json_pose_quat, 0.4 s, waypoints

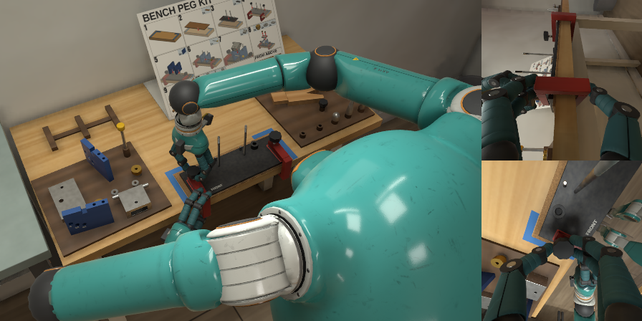R 460 117 62, 0 -1 -100, -88 -47 0, 24, tips 0 -20 145, 12 20 146, -12 22 146. L 398 123 -8, 53 -85 0, 0 0 -100, 70, tips 0 45 146, 12 -43 146, -12 -43 146. Base. Camera -203 425 934, 54 -37 -75, -53 -85 3
{"right": {"position": [0.460, 0.117, 0.062], "rotation": [0.003, 0.858, -0.514, 0.003], "gripper": 0.024, "thumb": [0.000, -0.020, 0.145], "index": [0.012, 0.020, 0.146], "middle": [-0.012, 0.022, 0.146]}, "left": {"position": [0.398, 0.123, -0.008], "rotation": [0.194, -0.193, 0.681, -0.679], "gripper": 0.070, "thumb": [0.000, 0.045, 0.146], "index": [0.012, -0.043, 0.146], "middle": [-0.012, -0.043, 0.146]}, "base": [0.000, 0.000, 0.000]}

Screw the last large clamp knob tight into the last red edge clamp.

{"right": {"position": [0.460, 0.115, 0.064], "rotation": [0.001, 0.563, -0.827, 0.004], "gripper": 0.009, "thumb": [0.000, 0.009, 0.130], "index": [0.012, -0.003, 0.136], "middle": [-0.012, -0.003, 0.136]}, "left": {"position": [0.397, 0.123, -0.008], "rotation": [0.192, -0.195, 0.682, -0.678], "gripper": 0.055, "thumb": [0.000, 0.020, 0.142], "index": [0.012, -0.026, 0.144], "middle": [-0.012, -0.026, 0.144]}}
